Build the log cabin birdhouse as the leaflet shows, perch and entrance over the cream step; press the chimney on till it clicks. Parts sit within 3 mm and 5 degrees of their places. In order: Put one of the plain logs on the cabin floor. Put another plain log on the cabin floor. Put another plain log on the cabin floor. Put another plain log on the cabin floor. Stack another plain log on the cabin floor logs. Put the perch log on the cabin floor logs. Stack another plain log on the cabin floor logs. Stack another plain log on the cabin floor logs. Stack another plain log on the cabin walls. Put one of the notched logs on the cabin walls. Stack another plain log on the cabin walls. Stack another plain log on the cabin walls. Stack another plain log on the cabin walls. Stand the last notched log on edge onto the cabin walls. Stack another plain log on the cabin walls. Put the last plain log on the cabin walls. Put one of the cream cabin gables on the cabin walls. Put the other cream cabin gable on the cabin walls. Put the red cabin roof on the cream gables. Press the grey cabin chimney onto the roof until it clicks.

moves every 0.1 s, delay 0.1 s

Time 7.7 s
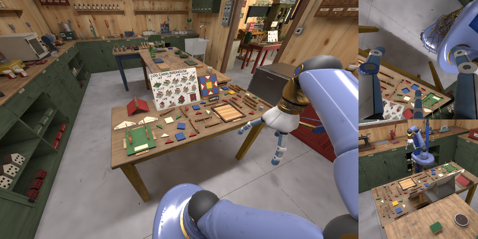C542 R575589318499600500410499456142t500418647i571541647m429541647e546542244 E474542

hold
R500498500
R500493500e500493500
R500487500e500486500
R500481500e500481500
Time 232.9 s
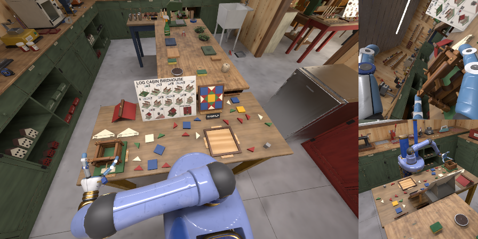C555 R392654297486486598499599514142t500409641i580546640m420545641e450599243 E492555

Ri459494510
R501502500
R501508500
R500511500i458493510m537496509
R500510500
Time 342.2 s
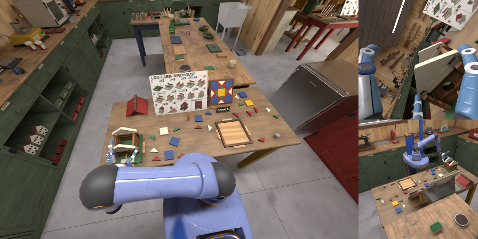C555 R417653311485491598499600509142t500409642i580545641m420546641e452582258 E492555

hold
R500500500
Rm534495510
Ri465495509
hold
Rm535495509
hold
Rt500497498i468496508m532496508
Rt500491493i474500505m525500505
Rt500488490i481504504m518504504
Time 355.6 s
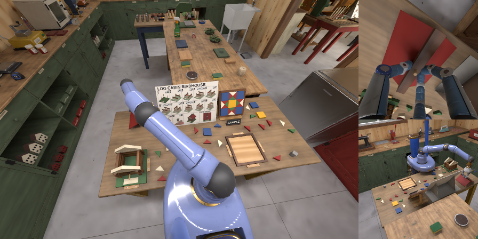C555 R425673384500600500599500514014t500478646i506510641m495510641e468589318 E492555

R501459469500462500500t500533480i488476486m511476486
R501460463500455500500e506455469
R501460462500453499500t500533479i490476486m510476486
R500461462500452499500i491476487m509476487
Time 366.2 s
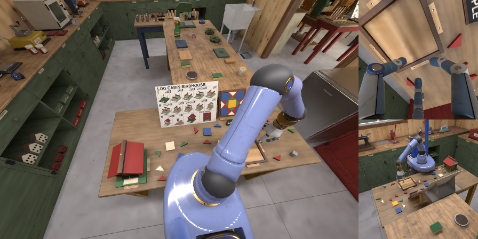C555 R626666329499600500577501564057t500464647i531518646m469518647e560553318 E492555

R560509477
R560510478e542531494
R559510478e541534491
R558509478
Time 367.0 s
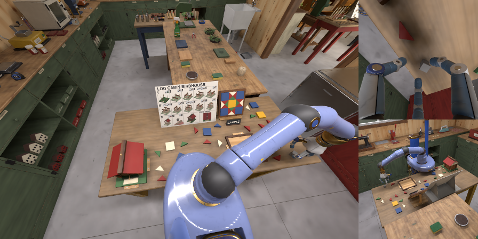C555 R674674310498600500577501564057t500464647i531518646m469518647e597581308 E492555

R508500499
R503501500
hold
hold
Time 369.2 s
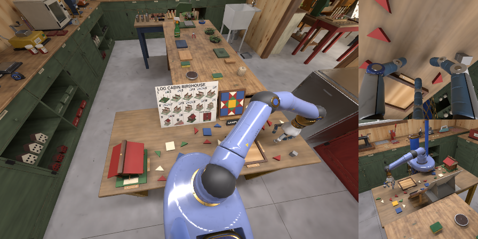C555 R656674338500600500511500401057t500464647i531518646m469518647e579587330 E492555

R491499512500526500500
R495500506500514500500
hold
R500500500
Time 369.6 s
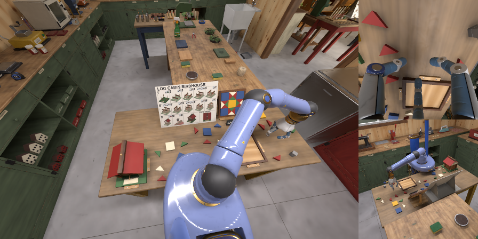C555 R652674343501600500471500404057t500464647i531518646m469518647e575587334 E492555

hold
hold
B498496500
B494489500
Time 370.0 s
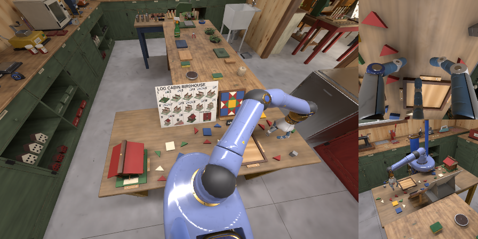C555 R652674343501600500471500404057t500464647i531518646m469518647e575588334 E492555

B489482500
B485476499
B483471499
B481468499
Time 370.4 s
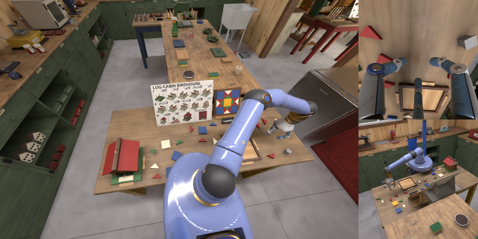C555 R652674343501600500471500404057t500464647i531518646m469518647e573588335 E492555

B479466499
B479465499
B480467500
B482470500
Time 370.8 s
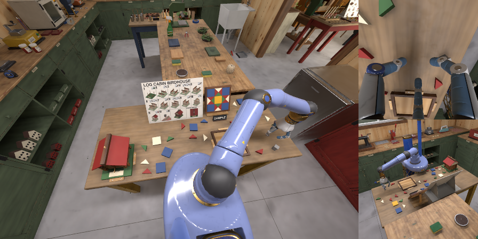C555 R652674343500600500471500404057t500464647i531518646m469518647e572588335 E492555

B485475499
B489482499
B493489500
hold
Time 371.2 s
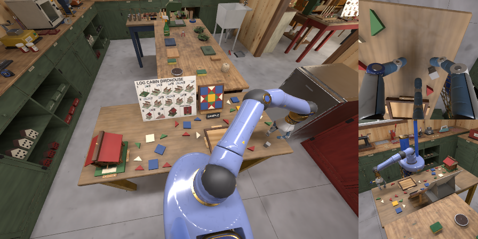C555 R652674343500600500471500404057t500464647i531518646m469518647e574588334 E492555

hold
hold
hold
R500498488500488500500
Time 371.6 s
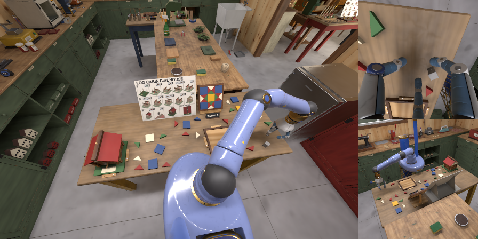C555 R652674343500600500471500404057t500464647i531518646m469518647e575588334 E492555

R499498476500476500500
R499499469500470500500
R499499469500468501500
R499499477500476501500
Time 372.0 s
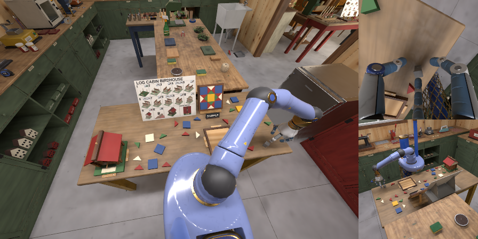C555 R652674333500600500506500400057t500464647i531518646m469518647e575583331 E492555

R500500486500486500500
R500500494499494500500
R500499498499498500500
R500500499
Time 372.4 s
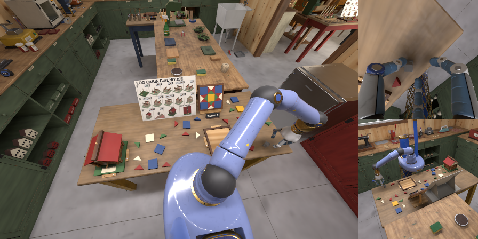C555 R652674328500600500525500403057t500464647i531518646m469518647e577579329 E492555

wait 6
R500500500
hold
hold
R491503503500489500500
R481505506500477500500e487492505
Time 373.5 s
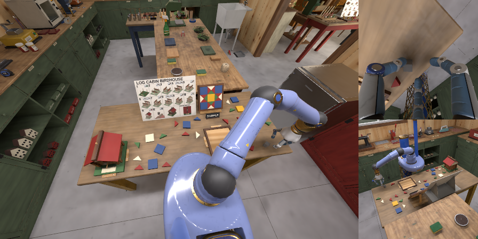C555 R652674327500600500525500403057t500464647i531518646m469518647e577579329 E492555

R476506508500471500500
R476509509500471500500
R484513506500481500500
R493517502500492500500
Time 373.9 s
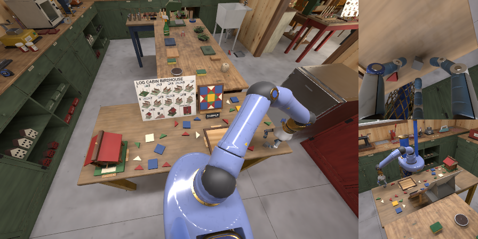C555 R643677331500600500560500420057t500464647i531518646m469518647e571575330 E492555

R498518501
R500517500
R500510500500500500500
hold
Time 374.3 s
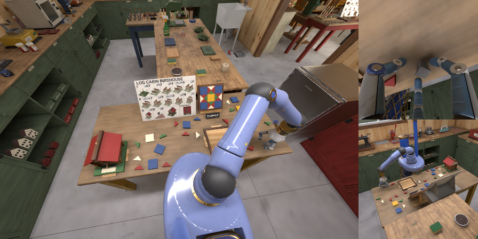C555 R641685331500600500566500425057t500464647i531518646m469518647e572578331 E492555

hold
hold
Rt500503500i498499500m503498500
Rt500509500i493496500m508496500
Rt500512500i490494500m511494500
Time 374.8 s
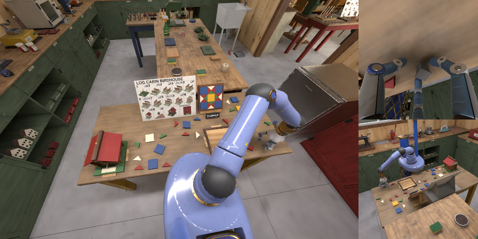C555 R641685331500600500566500425053t500466647i530518646m470517647e572578331 E492555

Rt500512500i490494500m511494500
Rt500511500i490494500m510494500
Rt500505500i496497500m505497500
Rt500504500i496497500m504498500
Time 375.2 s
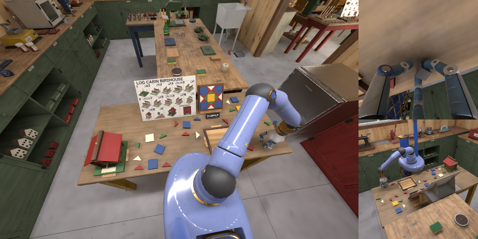C555 R641685331500600500566500425025t500481647i519511647m482510647e572578331 E492555

Rt500502499i496498498m504498498
Rt500507497i491495496m510495495
Rt500501500i496499500m502499499
Rt500499501i496500500m502500500
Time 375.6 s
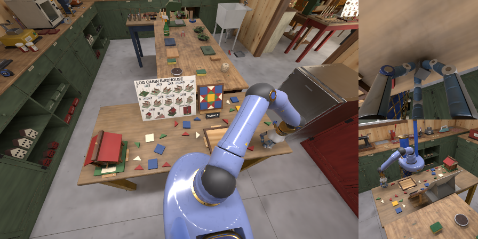C555 R641685331500600500566500425019t500486645i518508646m484507646e572578331 E492555

Ri495501500m502501500
Rm504501499
Rt500499500i495500499
R500498500i494500499m505501499
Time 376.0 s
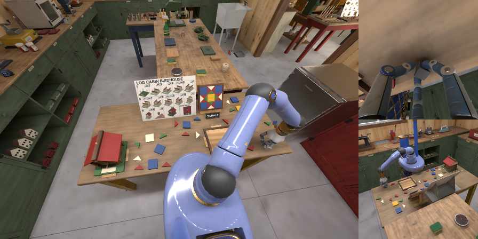C555 R641685331500600500566500425021t500484646i517509647m482508647e572578331 E492555

R500485500i494500498
R497473501m506500498
R479473506i494499497
R460480512i493499498m507499498e464477505
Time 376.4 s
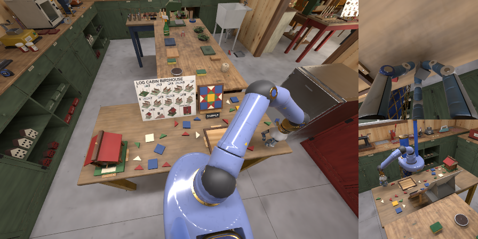C555 R639678332501600500566500425022t500483646i517509648m483509648e570574331 E492555

R448485517i493499497e455477506
R442488519500500501500m508499497e452477503
R440489519i492499497
R440489519m509499497
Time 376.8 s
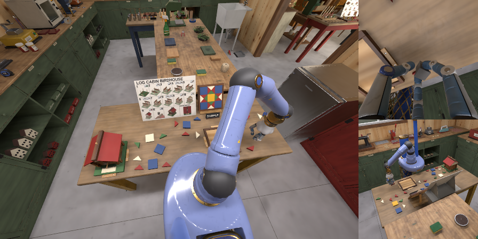C555 R620672338501600501566500425021t500483646i516509647m483509648e552564332 E492555

R439489518i492498497m509499497
R439490517
R439490516i491498497m510498496
R439489514e454488484
